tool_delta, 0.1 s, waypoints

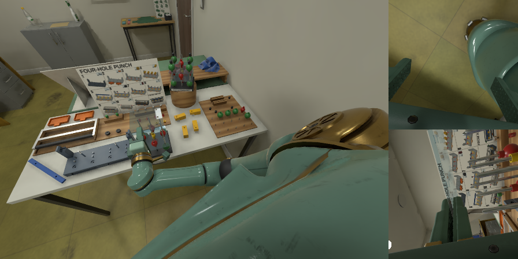R -222 428 337, -30 -1 95, 0 100 0, 3. L -293 668 -246, 0 100 0, 79 0 62, 110. Base. Head -38 51. Camera 1418, 0 78 63, 100 0 0

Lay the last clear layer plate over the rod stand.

R500524499499500500497 L500500500 B500500499 E501500
